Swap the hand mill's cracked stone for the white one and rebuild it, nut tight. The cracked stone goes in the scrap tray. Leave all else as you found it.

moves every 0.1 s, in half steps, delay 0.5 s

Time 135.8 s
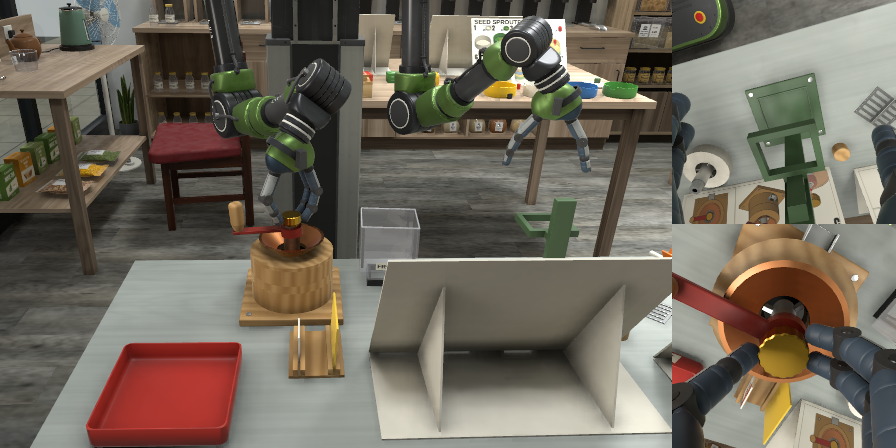C525 R479605489500600500582500557032t500474646i512523647m488522647e445578565 L603588520500600500596500470126t500575645i512426647m488426647e545580584

R499498502498436499500t500511497i500492497m500491498
R499498502498432499500t500511497m500490497
R499498502498430499500
R499500502498430499500
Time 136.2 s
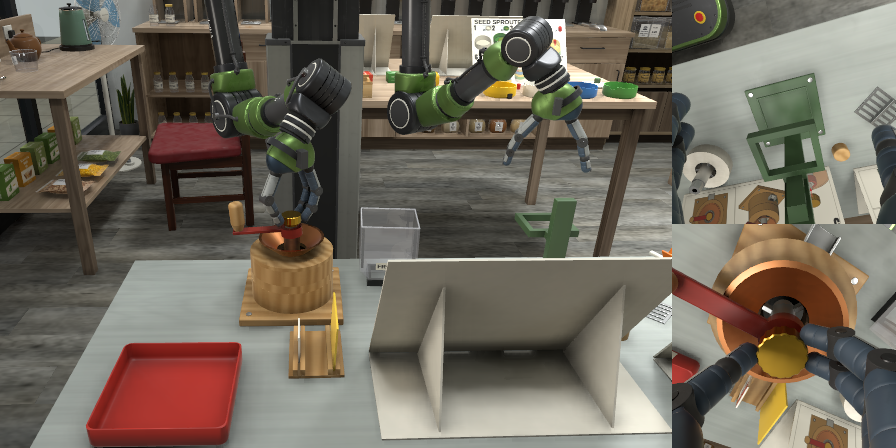C525 R479605489500600500578500562030t500473646i512520647m488521647e444578565 L604588520500600500596500470126t500575645i512426647m488426647e545580584

R498500503498430499500
R498500503498430499500
R499500502500436500500
R499498502500442500500t500512497i500492498
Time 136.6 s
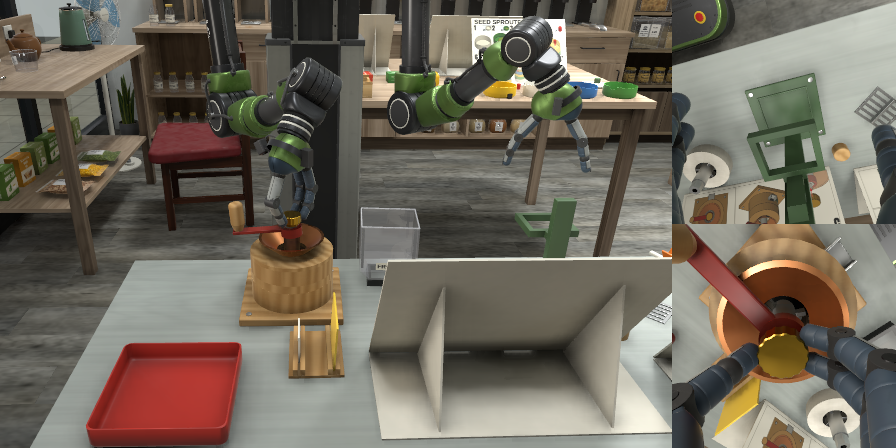C525 R479605489500600500553500585028t500475645i512520646m488520647e441579570 L603588520500600500596500470126t500575645i512426647m488426647e545580584

R499498502500452500500t500511497m500492498
R499498502498460499500
R499496502
R499494502
